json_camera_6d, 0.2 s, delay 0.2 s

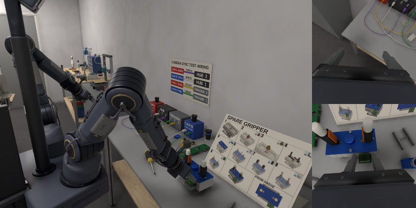R 142 306 852, 56 63 53, 50 26 -83, 42. L -441 -12 1350, 35 54 77, 85 16 -50, 110. Base. Camera 1497, 0 -95 -30
{"right": {"position": [0.142, 0.306, 0.852], "rotation": [0.662, -0.731, 0.166, 0.495, 0.260, -0.829], "gripper": 0.042}, "left": {"position": [-0.441, -0.012, 1.350], "rotation": [0.396, -0.826, 0.402, 0.850, 0.163, -0.501], "gripper": 0.110}, "base": [0.000, 0.000, 0.000]}

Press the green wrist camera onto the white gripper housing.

{"right": {"position": [0.141, 0.301, 0.851], "rotation": [0.662, -0.731, 0.166, 0.496, 0.260, -0.829], "gripper": 0.042}, "left": {"position": [-0.441, -0.011, 1.350], "rotation": [0.396, -0.825, 0.403, 0.850, 0.162, -0.502], "gripper": 0.110}, "base": [0.000, 0.000, 0.000]}
